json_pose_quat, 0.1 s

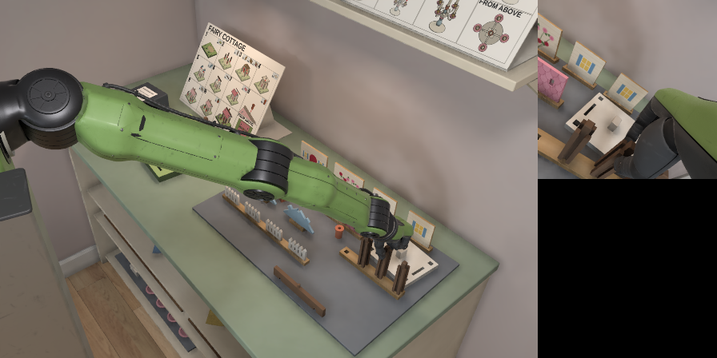R -37 -788 934, 1 -2 -100, 26 -96 2, 4, tips 15 33 124, 15 60 125, 7 44 64, -10 42 57. Base. Camera -676 -171 1859, 69 -33 -64, -43 -90 1
{"arm": {"position": [-0.037, -0.788, 0.934], "rotation": [0.009, 0.991, 0.132, 0.002], "gripper": 0.004, "thumb": [0.015, 0.033, 0.124], "index": [0.015, 0.060, 0.125], "middle": [0.007, 0.044, 0.064], "ring": [-0.010, 0.042, 0.057]}, "base": [0.000, 0.000, 0.000]}

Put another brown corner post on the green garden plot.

{"arm": {"position": [-0.037, -0.790, 0.944], "rotation": [0.000, 0.991, 0.132, 0.004], "gripper": 0.000, "thumb": [0.018, 0.053, 0.117], "index": [0.018, 0.041, 0.117], "middle": [0.007, 0.044, 0.063], "ring": [-0.010, 0.042, 0.056]}}
